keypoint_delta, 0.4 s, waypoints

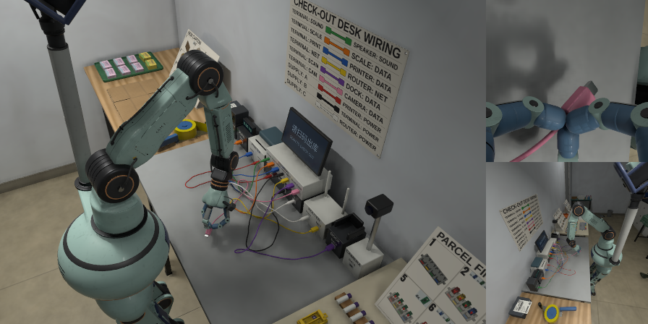R -115 1071 940, -21 87 -45, -97 -25 -3, 3, tips 0 -10 132, 7 4 129, -8 6 132. Base. Camera 1112, 0 63 77, 100 0 0

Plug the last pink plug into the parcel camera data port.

R500489498498499498507501498t500504498i500500500m506496496 B500500500
